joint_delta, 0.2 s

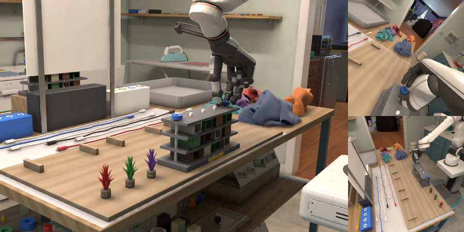R joints -8 6 112 -63 89 91, 523 -69 1012, 0 1 -100, -9 -100 -1, 34, tips 22 39 176, 34 94 178, 9 94 178, -14 57 93, -30 55 84. Torso joints 499. Base. Camera -74 975 1233, 59 -78 -23, -79 -61 3

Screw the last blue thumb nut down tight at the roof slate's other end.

R512407604512298391501t500500500i500500500m500499500r500501499l500500500 B500500500
